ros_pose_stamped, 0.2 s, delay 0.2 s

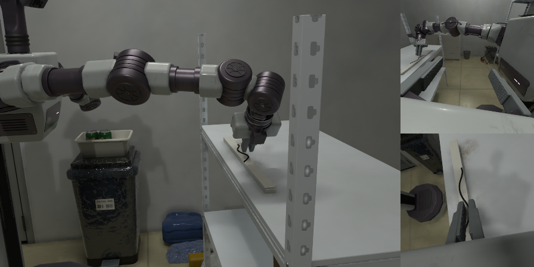R 683 -289 30, -1 66 -75, 100 1 0, 8. L 316 107 180, -4 -100 -7, -98 5 -20, 104. Camera 434 -1179 312, 14 96 -25, 99 -15 -3
right_pose: {position: {x: 0.6827, y: -0.2892, z: 0.0300}, orientation: {x: -0.661, y: -0.664, z: -0.246, w: 0.250}}
right_gripper: {position: 0.0082}
left_pose: {position: {x: 0.3157, y: 0.1070, z: 0.1803}, orientation: {x: 0.450, y: -0.577, z: 0.520, w: 0.442}}
left_gripper: {position: 0.1040}

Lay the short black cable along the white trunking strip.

right_pose: {position: {x: 0.6787, y: -0.2924, z: 0.0610}, orientation: {x: -0.661, y: -0.663, z: -0.246, w: 0.250}}
right_gripper: {position: 0.0091}
left_pose: {position: {x: 0.3154, y: 0.1071, z: 0.1803}, orientation: {x: 0.450, y: -0.577, z: 0.520, w: 0.441}}
